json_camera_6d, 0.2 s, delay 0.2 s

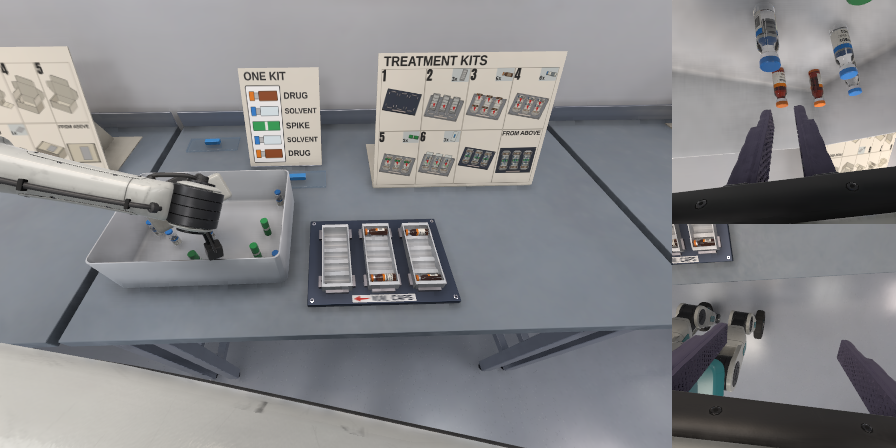R 362 35 182, 0 61 79, 98 14 -11, 128. L -330 -59 569, -54 -14 83, -75 52 -41, 25. Base. Head 10 52. Camera 487, 0 -61 -79
{"right": {"position": [0.362, 0.035, 0.182], "rotation": [0.174, -0.777, 0.605, 0.985, 0.137, -0.106], "gripper": 0.128}, "left": {"position": [-0.330, -0.059, 0.569], "rotation": [0.375, 0.843, 0.386, -0.752, 0.520, -0.405], "gripper": 0.025}, "base": [0.000, 0.000, 0.000], "head": [0.175, 0.910]}

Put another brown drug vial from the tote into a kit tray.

{"right": {"position": [0.362, 0.035, 0.182], "rotation": [0.174, -0.777, 0.605, 0.985, 0.137, -0.107], "gripper": 0.128}, "left": {"position": [-0.330, -0.053, 0.578], "rotation": [0.376, 0.843, 0.385, -0.752, 0.520, -0.405], "gripper": 0.025}, "base": [0.000, 0.000, -0.001], "head": [0.175, 0.910]}
